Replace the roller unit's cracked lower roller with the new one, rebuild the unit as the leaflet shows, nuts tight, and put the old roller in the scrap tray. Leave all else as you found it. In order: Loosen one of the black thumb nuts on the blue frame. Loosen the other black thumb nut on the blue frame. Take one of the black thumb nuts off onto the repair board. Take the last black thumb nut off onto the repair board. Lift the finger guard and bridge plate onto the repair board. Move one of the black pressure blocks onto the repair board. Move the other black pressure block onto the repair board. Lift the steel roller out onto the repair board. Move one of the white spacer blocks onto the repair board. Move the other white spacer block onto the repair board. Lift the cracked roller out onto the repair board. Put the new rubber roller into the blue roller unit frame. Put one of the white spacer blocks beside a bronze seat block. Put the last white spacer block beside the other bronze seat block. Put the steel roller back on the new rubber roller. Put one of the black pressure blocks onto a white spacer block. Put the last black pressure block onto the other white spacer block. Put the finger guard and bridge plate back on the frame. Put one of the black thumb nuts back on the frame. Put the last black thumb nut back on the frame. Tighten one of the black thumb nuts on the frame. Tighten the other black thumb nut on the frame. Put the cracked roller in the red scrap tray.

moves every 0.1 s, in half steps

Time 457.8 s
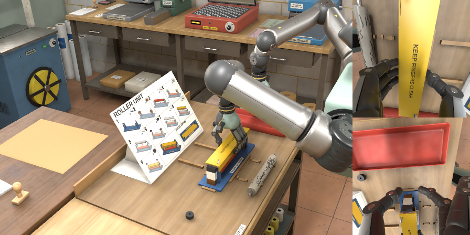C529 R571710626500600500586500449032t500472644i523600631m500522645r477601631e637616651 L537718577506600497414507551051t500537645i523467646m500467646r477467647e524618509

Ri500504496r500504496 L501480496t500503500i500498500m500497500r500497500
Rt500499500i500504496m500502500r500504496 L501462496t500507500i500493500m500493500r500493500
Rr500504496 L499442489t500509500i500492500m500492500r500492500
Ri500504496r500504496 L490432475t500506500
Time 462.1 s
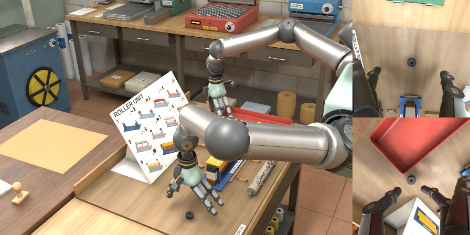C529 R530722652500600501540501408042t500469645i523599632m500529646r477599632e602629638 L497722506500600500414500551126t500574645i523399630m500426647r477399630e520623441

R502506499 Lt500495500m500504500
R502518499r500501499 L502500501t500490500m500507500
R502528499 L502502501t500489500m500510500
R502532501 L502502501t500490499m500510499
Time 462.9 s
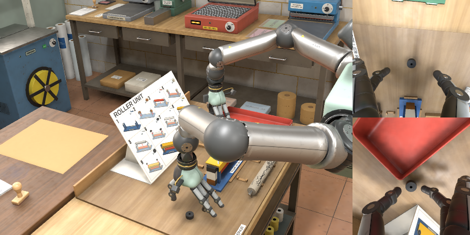C529 R530732652500600501540501408042t500469645i523599632m500529646r477602629e601635639 L496724506500600500414500551092t500558645i523401632m500448646r477398629e520624441

R502516501 L502502501t500494500m500511501e494514500
R504514499 L502502501t500493500m500512500e493516502
R504510499 L501502498t500492500m500511500e495512503
R502508499 L501502498t500491500m500511500
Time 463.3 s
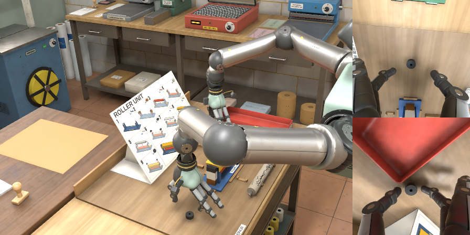C529 R530735652500600501540501408042t500469645i523599632m500529646r477602629e600637639 L496724506500600500414500551074t500552645i523401632m500459647r477398629e519626440

R502504499 Lt500491500m500511500
R502502499 L504502501t500491500m500505500
L502506501t500491500m500505500
L502510499t500491500m500503500
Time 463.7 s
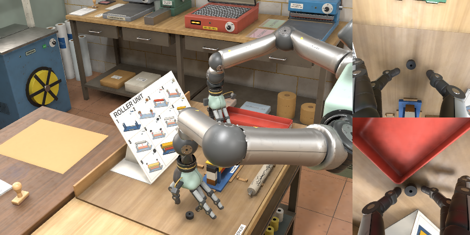C529 R530736652500600501540501408042t500469645i523599632m500529646r477602629e600637639 L496726506500600500414500551055t500541645i523401632m500469647r477398629e519627441

L502518499t500490500
L504530499t500499499m500502499
L502534501t500493499i500498498m500513497r500502502
L502528501t500498500i500497497m500501500r500499500
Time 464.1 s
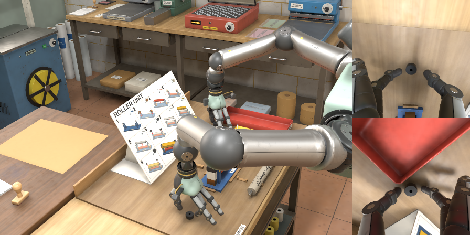C529 R530736652500600501540501408042t500469645i523599632m500529646r477602629e600637639 L496731506501600500414500551045t500536645i523401632m500473646r477398629e518630441

L502522501t500495500e491524502
L502516501i500497498m500494501e492526500
L502512499t500497500
Li500496496
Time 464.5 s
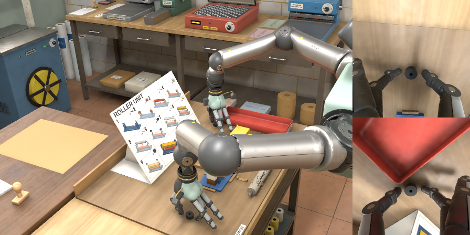C529 R530736652500600501540501408042t500469645i523599632m500529646r477602629e600637639 L496736506500600500414500551042t500532645i523400631m500471646r477399630e516634441

hold
Li500498498
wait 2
Rt500502500i500504497m500499500 Lt500498500m500501500
Rt500505500m500495500 Lt500495500m500505500
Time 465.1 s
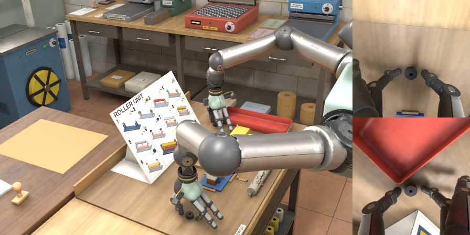C529 R530736652500600501540501408042t500469645i523599632m500529646r477602629e600637639 L496736506500600500414500551042t500531645i523397629m500471646r477399630e516634441

hold
R504496501t500505500m500495500 Lt500495500m500505500
Rt500505500m500495500 Lt500495500m500505500
R502498499t500505500m500495500 Lt500495500m500504500
